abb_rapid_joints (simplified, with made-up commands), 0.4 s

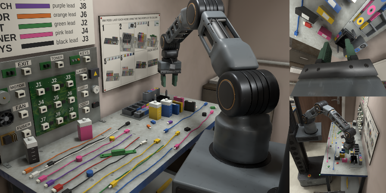R joints 49 48 70 0 62 2, 431 -435 967, 0 0 -100, 78 63 0, 40. Torso joints 530. Base. Camera 4 690 1301, 42 -85 -32, -90 -44 0
MoveAbsJ [49.5,47.8,69.7,-0.1,62.4,1.8], v10, fine, tool0;
g_MoveTo 40.3;
Set_torso [530.0];
Set_base [0.0,0.0,0.0];

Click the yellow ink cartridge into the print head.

MoveAbsJ [51.3,39.4,83.1,0.0,57.7,37.4], v150, fine, tool0;
